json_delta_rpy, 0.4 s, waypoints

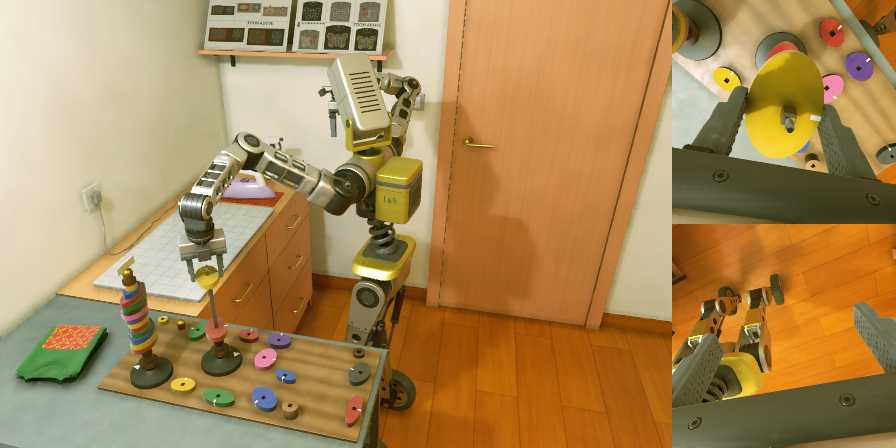R 273 -298 1256, 0 0 -100, 0 -100 0, 110. L 246 615 1149, 10 -10 -99, -74 -67 0, 59. Base. Camera -535 1504 1894, 37 -80 -47, -91 -41 -2

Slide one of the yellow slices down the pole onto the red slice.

{"right": {"position": {"x": 0.0, "y": 0.2, "z": 0.1}}, "left": {"position": {"x": -1.6, "y": 2.2, "z": -27.5}, "rotation": {"roll": -19.5, "pitch": -16.8, "yaw": 2.9}, "grip": 0.52}}
